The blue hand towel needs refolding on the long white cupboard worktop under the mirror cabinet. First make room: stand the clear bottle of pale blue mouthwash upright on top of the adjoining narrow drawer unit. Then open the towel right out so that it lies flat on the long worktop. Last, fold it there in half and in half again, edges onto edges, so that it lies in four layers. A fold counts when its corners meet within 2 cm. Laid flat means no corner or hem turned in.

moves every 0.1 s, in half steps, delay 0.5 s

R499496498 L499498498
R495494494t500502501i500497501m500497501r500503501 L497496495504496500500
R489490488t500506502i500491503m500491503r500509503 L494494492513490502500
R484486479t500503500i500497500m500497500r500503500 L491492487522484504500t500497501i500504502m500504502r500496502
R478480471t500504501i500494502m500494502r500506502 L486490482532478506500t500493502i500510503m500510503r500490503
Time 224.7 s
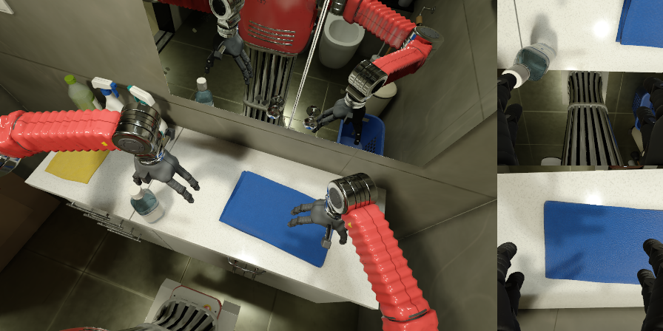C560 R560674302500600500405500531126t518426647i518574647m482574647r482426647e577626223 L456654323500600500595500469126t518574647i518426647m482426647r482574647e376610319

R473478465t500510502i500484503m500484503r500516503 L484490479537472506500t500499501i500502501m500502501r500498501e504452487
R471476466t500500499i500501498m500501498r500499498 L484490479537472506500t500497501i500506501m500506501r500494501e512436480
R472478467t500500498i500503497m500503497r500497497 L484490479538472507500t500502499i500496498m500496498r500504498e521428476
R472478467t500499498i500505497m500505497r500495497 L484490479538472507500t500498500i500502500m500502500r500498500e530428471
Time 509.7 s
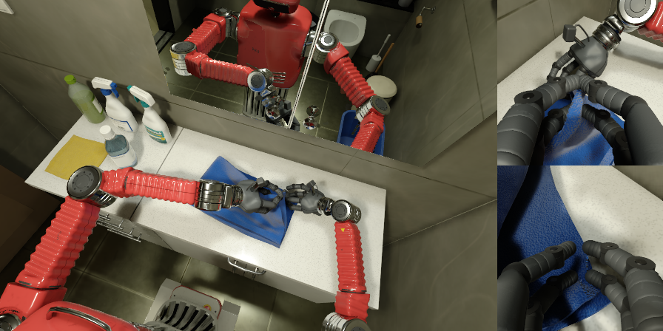C560 R551722347440561551572513568004t518490647i518510647m482512647r482490647e576694236 L532684328580556522527500404000t518504647i518494648m482491648r482507648e404664324

R498486496504500495500t500505498i500493497m500492497r500508497
R500476496509500491500t500513493i500479490m500479490r500521490
R499466494512500489500t500522487i500467480m500468481r500532480
R499462494512500489500t500528482i500459471m500461472r500539471
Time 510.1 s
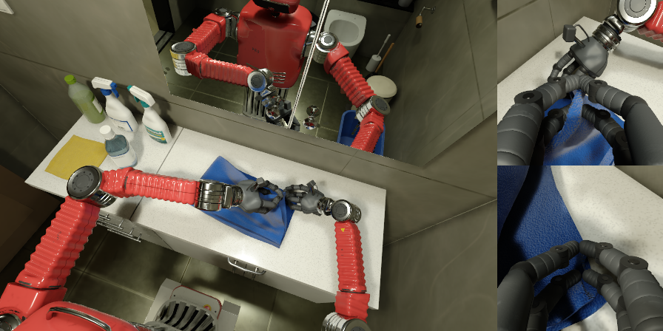C560 R551722347439561551572514568000t518494648i518506648m482510648r482494648e576694236 L532684328580556522527500404000t518504647i518494648m482491648r482507648e404664324

R500472496509500491500r500538472
R499484498506500495500m500462473
hold
Rt500499500i500499499m500499499r500499499
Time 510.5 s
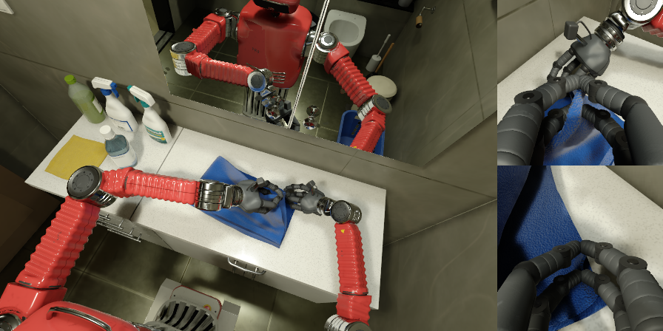C560 R551719347442562553572508569000t518496647i518506648m482506648r482496648e576693234 L532684328580556522527500404000t519504647i518494648m482491648r482507648e404664324

Rt500498500i500500499m500500499r500498499
Rt500498499i500500499r500498499
Rt500501498i500497498m500497498r500502498
Rt500504498i500493497m500493497r500506497
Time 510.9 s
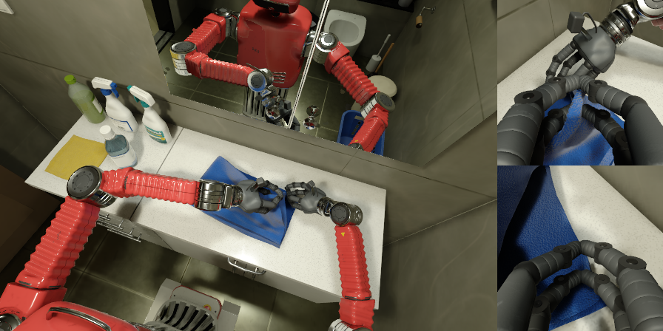C560 R551714346446561557572500569000t518496647i518506648m482506648r482496648e578691232 L532684328580556522527500404000t518504647i518494648m482491648r482507648e404664324

Rt500514493i500480489m500480489r500520489
R501496497t500507497i500490495m500490495r500510495
Rt500503499i500495498m500495498r500505498
R503496496m500496498r500504498
R504498495t500500499i500498499m500499499r500501499
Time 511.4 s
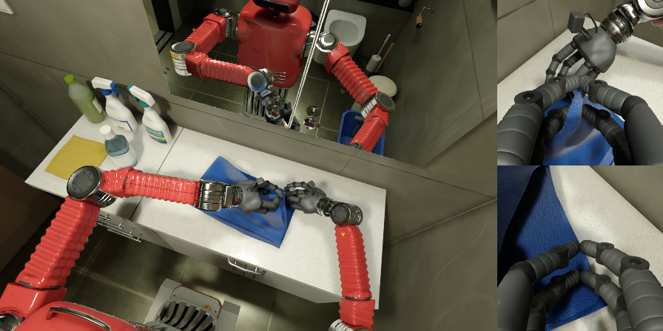C560 R551714346446561557572500569000t518493647i518507648m482507647r482493647e578691232 L532684328580556522527500404000t518504647i518494648m482491648r482507648e404664324

R508498494t500498499i500501499m500502499r500499499
R508498494t500492500i500507500m500507500r500493500
R508498494t500496500i500505500m500504500r500495500
R506498495t500494501i500506501m500506501r500494501
R506498495t500497500i500504500r500496500
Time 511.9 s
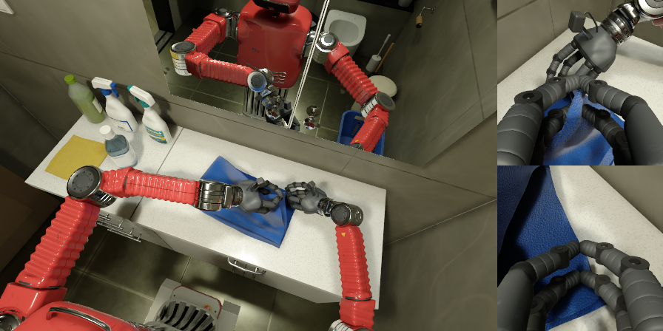C560 R552714346445561557572500569000t518494647i518506647m482506647r482494646e578691231 L532684328580556522527500404000t518504647i518494648m482491648r482507648e404664324

R506498495t500494500i500506499m500506500r500494500
R508498494t500498500i500503499m500503500r500497500
R508496494t500496500i500505500m500505500r500496500
R508496494m500503500
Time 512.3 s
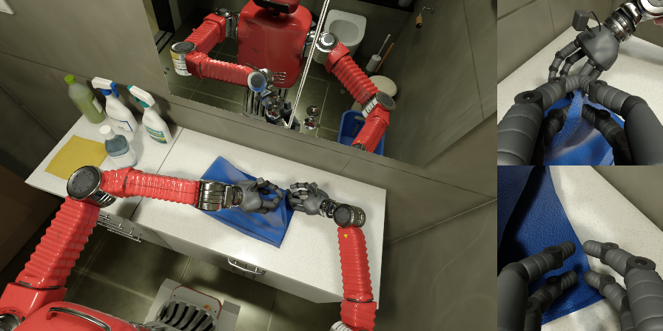C560 R554715345445561557572500569007t518488646i518511647m482511646r482489646e578692231 L532684328580556522527500404000t518504647i518494648m482491648r482507648e404664324

R508498494t500495500i500506500m500506500r500494500
R508498494t500499500i500502500m500502500r500498500
R506498495t500496500i500504500m500504500r500496500
R506498495t500498500i500502500m500502500
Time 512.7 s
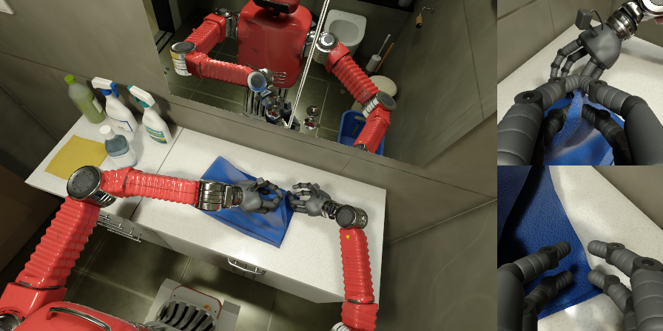C560 R555715344446561557572500569017t518483646i518516646m482516647r482484646e578692230 L532684328580556522527500404000t518504647i518494648m482491648r482507648e404664324

R508498494t500495500i500505500m500505500r500495500
R508498494t500499500i500502500m500502500r500498500
R507498492t500496500i500504500m500504500r500496500
R505498493t500498500i500502500m500502500r500498500
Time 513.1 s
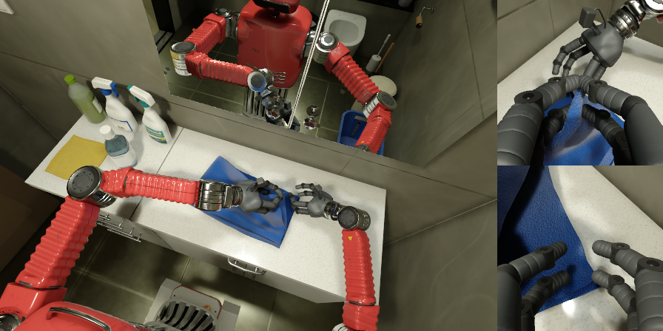C560 R557715343445561557572500569025t518480646i518521647m482521647r482480646e579692229 L532684328580556522527500404000t518504647i518494648m482491648r482507648e404664324

R506498495t500495500i500505500m500505500r500495500
R507498496t500499500i500502500m500502500r500498500
R504498495t500496500i500504500m500504500r500496500
R503496496t500494500i500506500m500506500r500493500
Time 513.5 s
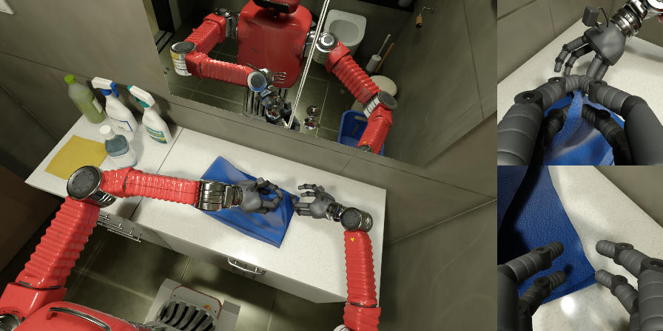C560 R559715342445561557572500569033t518476646i518524647m482524647r482476646e579692228 L532684328580556522527500404000t518504647i518494648m482491648r482507648e404664324

Rt500490500i500509500m500510500r500490500
Ri500508500
hold
hold
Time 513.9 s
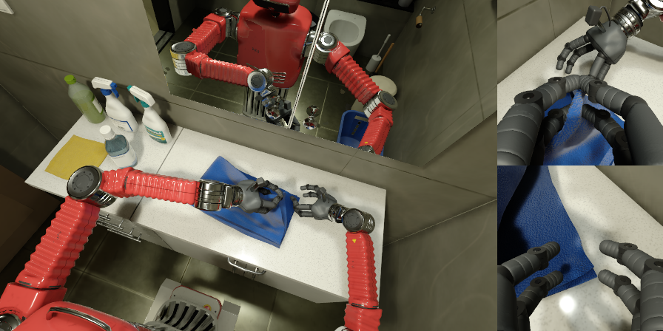C560 R560716341445561557572500569040t518472646i518528647m482528647r482472646e579692228 L532684328580556522527500404000t518504647i518494648m482491648r482507648e404664324

R493500504498500501500t500501500i500499500m500499500r500501500
R487502509496500502500t500502500i500498500m500498500
R479504516496500505500t500501500
R476506519494500505500t500507499i500490498m500490498r500510498
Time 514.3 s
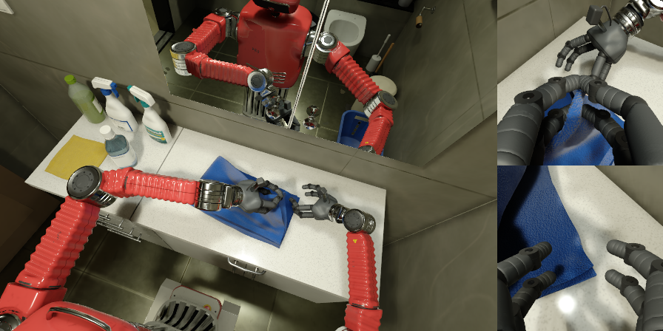C560 R561716341445561557572500569058t518463646i518536647m482537647r482463647e579692227 L532684328580556522527500404000t518504647i518494648m482491648r482507648e404664324

R474510520494500505500t500501500i500499500m500499500r500501500
R475510517496500505500t500504500i500497500m500497500r500503500
R483516511497500504500t500503500i500496500m500496500r500503500
R493520504t500509499i500487498m500487498r500513498
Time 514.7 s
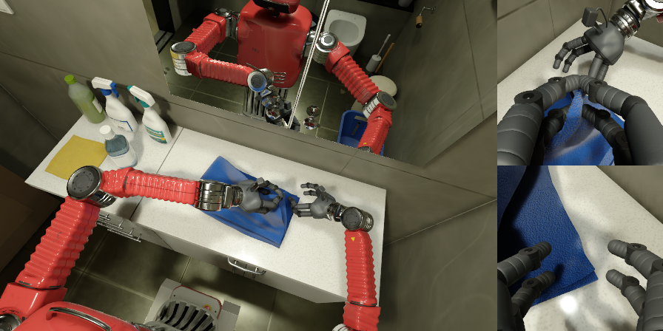C560 R559716343445562556572502569057t518463647i518536647m482537647r482463647e579692229 L532684328580556522527500404000t518504647i518494648m482491648r482507648e404664324

R497518499t500501500i500499500m500499500r500501500
R497512499t500505499i500494499m500494499r500506499
Rt500498501i500505501m500505501r500496501
R498500496t500500501i500501501m500501501r500499501
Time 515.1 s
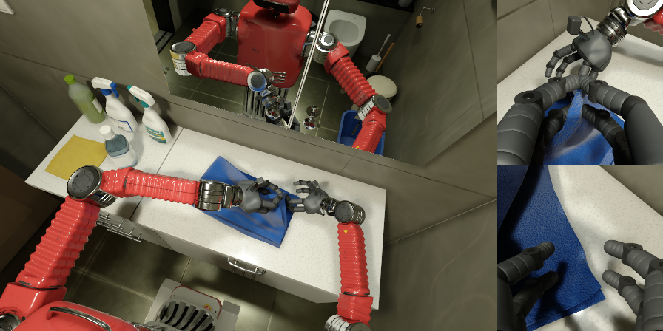C560 R554719347442562554572508569049t518467646i518532646m482533646r482467646e577693234 L532684328580556522527500404000t519504647i518494648m482491648r482507648e404664324

R498498496t500501500i500498500m500498500r500501500
R495498496t500506499i500490498m500490498r500508499
R495498496t500513496i500480494m500480494r500518495
R497498495t500515496i500479493m500479493r500521494
